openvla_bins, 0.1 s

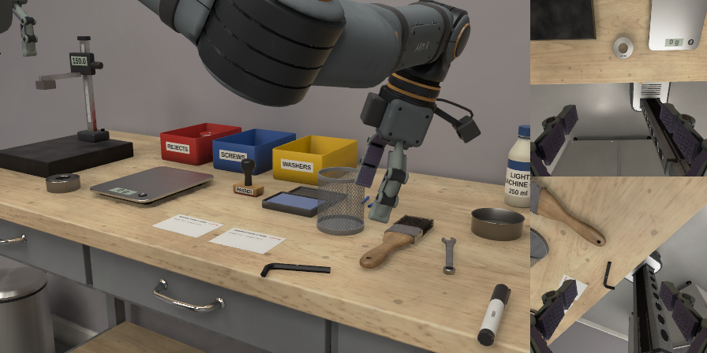R 137 34 770, -28 90 34, 0 35 -94, 106. L -491 -235 1133, 1 96 26, 83 14 -55, 106. Camera 354, -1 -96 -27

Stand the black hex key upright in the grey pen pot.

121 131 135 124 133 136 255 128 128 128 128 128 128 255
